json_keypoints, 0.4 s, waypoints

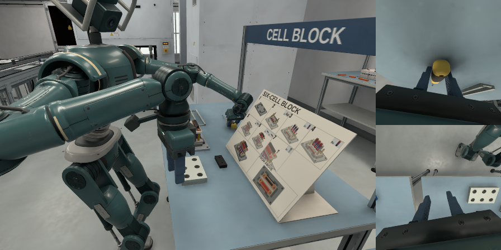R 364 -382 187, 0 0 -100, -47 88 0, 40. L 583 280 19, -15 55 -82, -97 -25 0, 34. Base. Camera 425 -765 484, -8 91 -42, 100 8 -1
{"right": {"points": [363.6, -381.8, 306.6, 377.5, -408.3, 186.7, 349.6, -355.7, 186.6]}, "left": {"points": [600.5, 213.3, 116.9, 556.6, 272.9, 18.7, 608.9, 286.7, 18.6]}, "base": [0.0, 0.0, 0.000]}

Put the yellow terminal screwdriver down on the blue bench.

{"right": {"points": [363.6, -381.7, 306.7, 377.4, -408.4, 186.7, 349.6, -355.7, 186.6]}, "left": {"points": [600.3, 212.8, 116.7, 549.7, 270.8, 18.6, 615.2, 288.1, 18.4]}, "base": [0.0, 0.1, 0.000]}
